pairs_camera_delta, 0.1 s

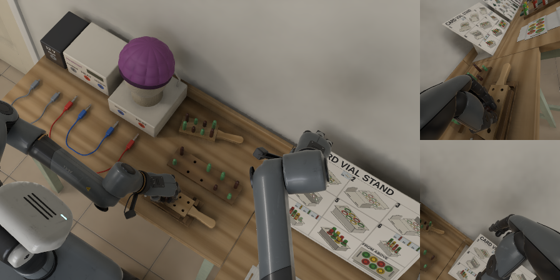R 192 47 1069, -9 41 91, 53 -75 39, 96, tips 17 -13 122, 29 106 123, 6 107 125, -18 107 121. L -131 175 1448, -2 41 91, -97 20 -11, 2, tips 17 -37 123, 24 -55 124, 6 -56 124, -14 -43 57. Camera 1439, 9 -41 -91

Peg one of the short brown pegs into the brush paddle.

R: position x=+1 y=-1 z=+1 | L: position x=-2 y=+2 z=+6 rotation rx=-0.2 ry=-0.2 rz=+0.0 grip=-2 thumb thumb_x=+2 thumb_y=-17 thumb_z=-7 index index_x=-1 index_y=+9 index_z=-4 middle middle_x=+0 middle_y=+9 middle_z=-4 ring ring_x=+0 ring_y=+0 ring_z=+0
